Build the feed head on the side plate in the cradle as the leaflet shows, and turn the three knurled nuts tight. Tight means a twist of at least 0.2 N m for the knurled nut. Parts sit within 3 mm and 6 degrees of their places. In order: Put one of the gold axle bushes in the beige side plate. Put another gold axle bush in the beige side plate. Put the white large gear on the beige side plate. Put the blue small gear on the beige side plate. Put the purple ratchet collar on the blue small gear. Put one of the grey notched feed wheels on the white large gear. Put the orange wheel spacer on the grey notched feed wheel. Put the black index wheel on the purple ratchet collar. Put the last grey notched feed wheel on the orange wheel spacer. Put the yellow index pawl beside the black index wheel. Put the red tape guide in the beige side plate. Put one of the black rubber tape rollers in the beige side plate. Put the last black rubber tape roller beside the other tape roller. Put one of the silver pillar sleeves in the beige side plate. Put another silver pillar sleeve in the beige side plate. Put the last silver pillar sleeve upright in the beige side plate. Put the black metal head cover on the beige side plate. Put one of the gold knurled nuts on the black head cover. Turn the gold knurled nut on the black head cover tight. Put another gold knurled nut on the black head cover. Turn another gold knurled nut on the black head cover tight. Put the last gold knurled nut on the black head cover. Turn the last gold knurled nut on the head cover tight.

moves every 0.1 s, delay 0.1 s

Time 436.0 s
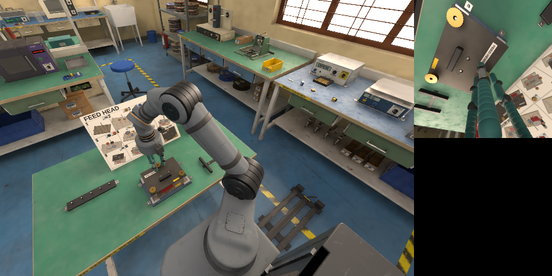C547 R436674366500600500410500457035e479567341

R500500500500499500500
hold
R501500500500504500482
R500500500500525500500e501503500
R499501500500547500500
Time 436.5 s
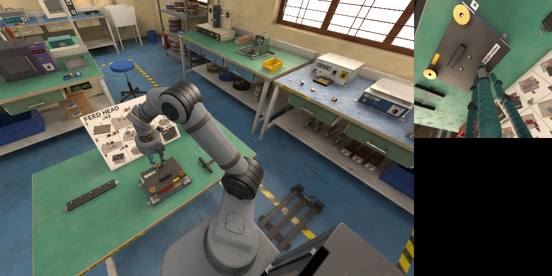C547 R436674366500600500408500460034e479567341

R500500500500557500500
R500500500500560500500
R500500500500560500500e501504500
R500500500500560500500
R500500500500560500500
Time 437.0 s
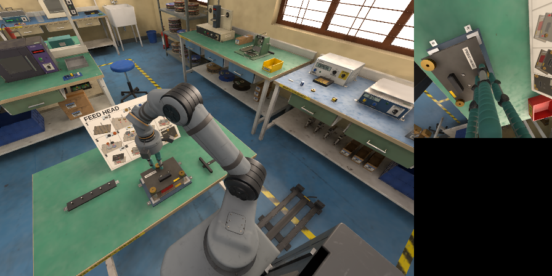C547 R436674366500600500421500561026e480569341

R500500500500560500500
R500500500500559500500
R500500500500560500500e504505499
R500500500500559500500
R500500500500560500500
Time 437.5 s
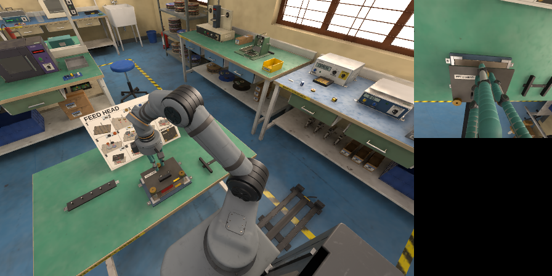C547 R436674366501600500521500598025e480570341

R500500500500559500500
R500500500500560500500
R500500500501560500500
R500500500501559500500
R500500500500559500500e504505499
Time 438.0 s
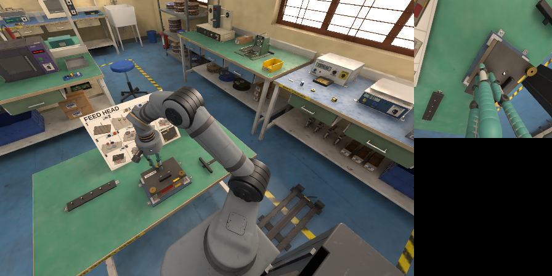C547 R436674366500600500597500525025e481571341

R500500500500560500500
R500500500500560500500
R500500500500559500500
R500500500500560500500
R500500500500561500500
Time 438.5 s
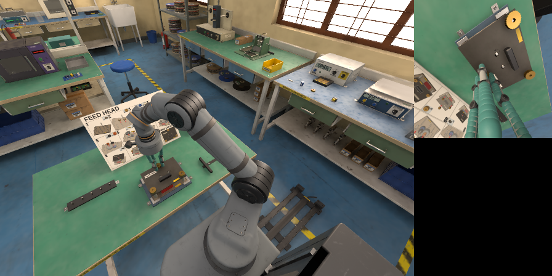C547 R436675366500600500565500424025e482573341

R500500500500560500500
R500500500500487500500
hold
hold
hold
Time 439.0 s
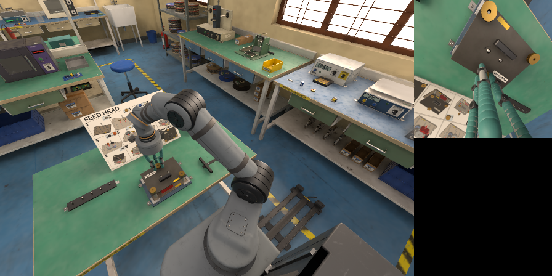C547 R436675366500600500546500411026e482573341

hold
R500500500500521500500
R500500500500543500500
R500500500500495500500
R500500500500473500500
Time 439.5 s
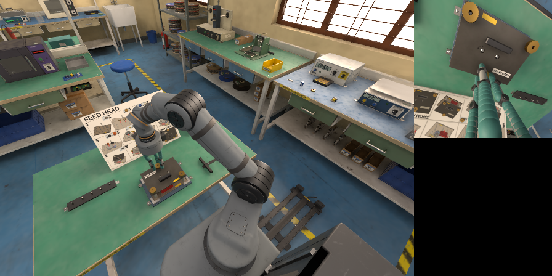C547 R436675366500600500519500402027e482573341

hold
hold
hold
R500500500500500500514
R500500500500500500513
hold
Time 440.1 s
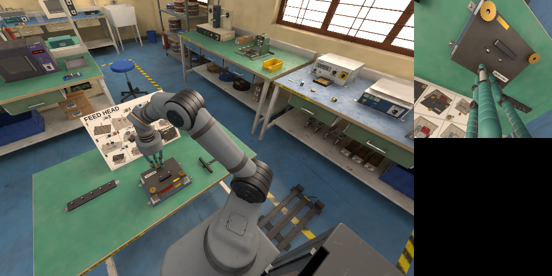C547 R436675366500600500543500410026e481572341

hold
R500499500
R500491500
R500481500500500500504
R501467499
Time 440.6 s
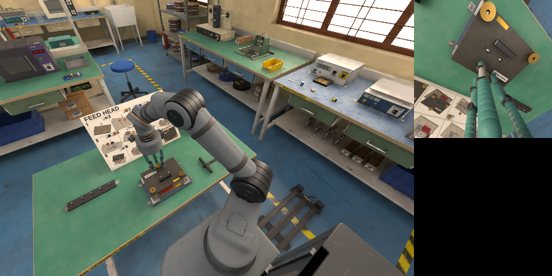C547 R436673366500600500543500410039e482572340

R502457497500500500510
R507454490
R514457481500500499511
R520464473
R523473469500500499507
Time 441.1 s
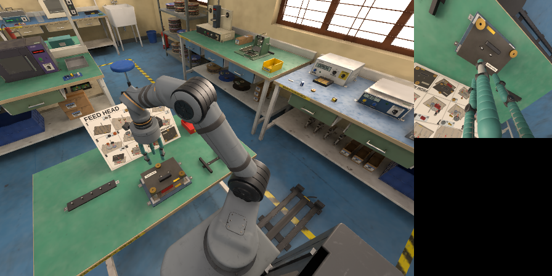C547 R438654363499600500543500410051e490561335

R521481472
R515488480499500499500
R508495489
hold
R500500499
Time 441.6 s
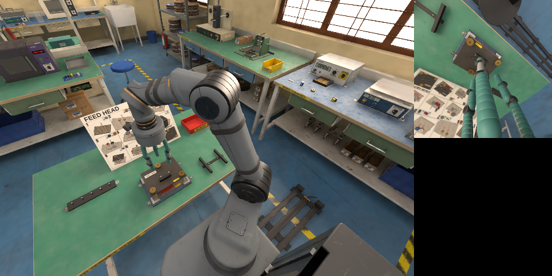C547 R448642350499600500543501410060e501553326

hold
hold
hold
hold
hold
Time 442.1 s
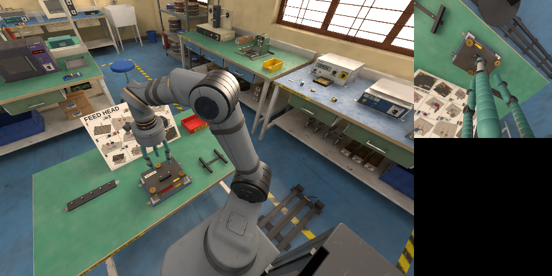C547 R448642349500600500543500410060e500554326

hold
hold
hold
hold
hold
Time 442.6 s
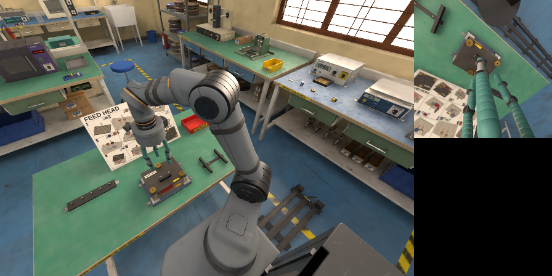C547 R448642349500600500543500410060e500554326

done
